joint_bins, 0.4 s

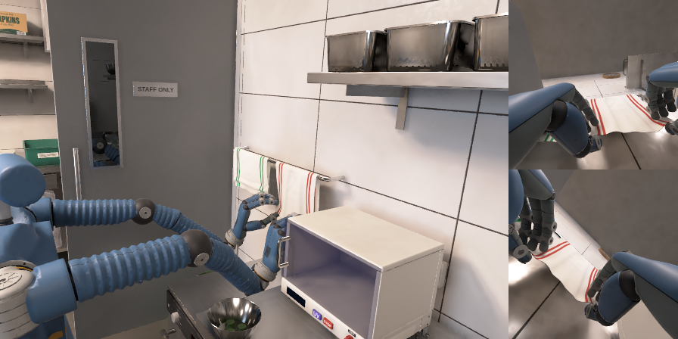R joints 98 -1 17 57 -6 105 -23, 990 -185 329, 93 -19 31, -30 6 95, 19, tips 27 50 198, 37 94 200, 7 95 199, -22 99 193. L joints 91 -6 13 38 -23 93 10, 996 26 332, 84 -45 31, 28 -14 -95, 23, tips 27 -47 198, 37 -100 200, 7 -93 200, -22 -95 194. Torso joints 89. Camera 90 -1157 859, 54 81 -23, 84 -54 4

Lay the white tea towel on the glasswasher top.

127 128 128 130 128 131 128 5 128 133 128 128 122 128 128 123 128 128 124 128 128 128 128 132 128 131 127 12 127 123 128 128 133 128 128 134 128 128 134 128 128
